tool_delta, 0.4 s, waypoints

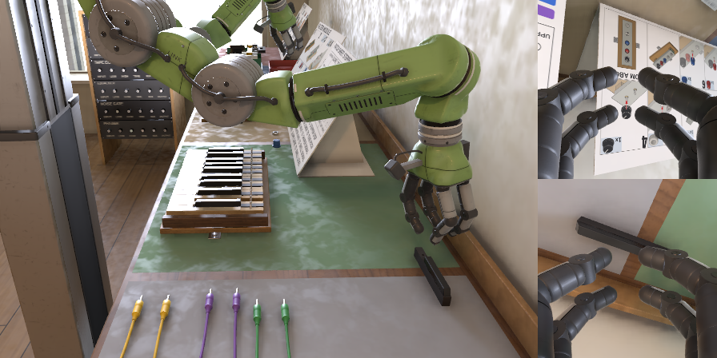R 263 385 650, 10 99 0, -41 4 91, 20, tips 18 -19 145, 18 17 145, -18 17 145, -18 -17 145. L 65 247 1518, 28 85 45, -51 -26 82, 15, tips 19 16 146, 18 -16 146, -18 -16 146, -18 15 146. Base. Camera 486, 0 42 91, 100 0 0

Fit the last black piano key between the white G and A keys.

R500491500497503436507t500498501i500505502m500504502r500496502 L500500500500500500501t500499500i500501500m500501500r500500500 B500500500
